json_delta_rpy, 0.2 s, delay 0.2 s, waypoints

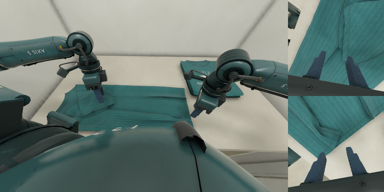R 358 -105 91, 0 0 -100, 98 -19 0, 43. L 279 292 101, -21 -8 -97, 79 57 -22, 43. Base. Head 20 52. Camera 100 26 436, 58 21 -79, 34 -94 0

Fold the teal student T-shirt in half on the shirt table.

{"right": {"position": {"x": -12.3, "y": -2.8, "z": -4.1}, "rotation": {"roll": 0.4, "pitch": 0.1, "yaw": -11.1}}, "left": {"position": {"x": 54.2, "y": -48.0, "z": 1.0}, "rotation": {"roll": 3.3, "pitch": -2.9, "yaw": 13.0}}, "base": {"forward": -0.6, "left": -0.3, "turn_left": 0.0}, "head": {"pan": -0.2, "tilt": 0.0}}
